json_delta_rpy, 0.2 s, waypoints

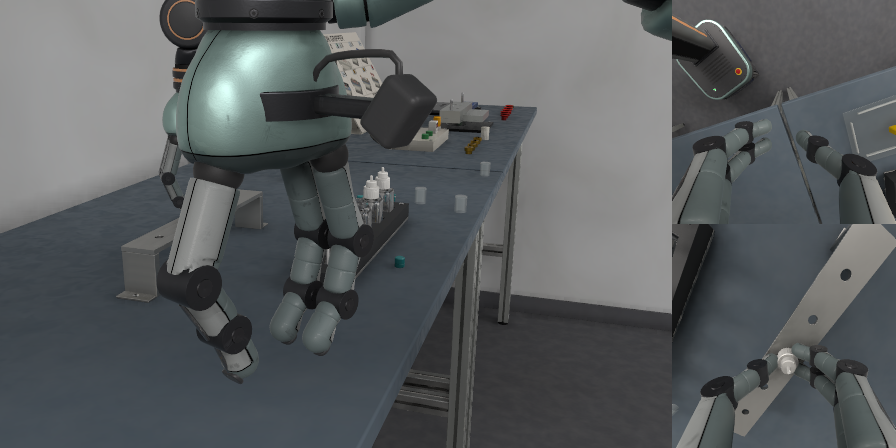R 596 -249 926, 0 0 -100, 94 35 0, 13, tips 0 -14 145, 12 16 147, -12 17 146. L 421 333 1012, 0 0 -100, 60 80 0, 26, tips 0 22 146, 12 -21 146, -12 -21 147. Base. Camera 374 656 1164, 5 -96 -28, -100 -5 0

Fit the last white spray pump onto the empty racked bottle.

{"right": {"position": {"x": 0.4, "y": 0.2, "z": 4.8}, "grip": 0.00, "thumb": {"thumb_x": 0.0, "thumb_y": 11.5, "thumb_z": -5.3}, "index": {"index_x": 0.0, "index_y": -11.0, "index_z": -4.0}, "middle": {"middle_x": 0.0, "middle_y": -10.0, "middle_z": -3.0}}, "left": {"position": {"x": 0.0, "y": -0.2, "z": 0.1}, "grip": 0.21, "thumb": {"thumb_x": 0.0, "thumb_y": 0.5, "thumb_z": -0.1}, "index": {"index_x": 0.0, "index_y": -0.1, "index_z": -0.1}, "middle": {"middle_x": 0.0, "middle_y": -0.6, "middle_z": 0.1}}, "base": {"forward": 0.0, "left": -0.1, "turn_left": 0.0}}
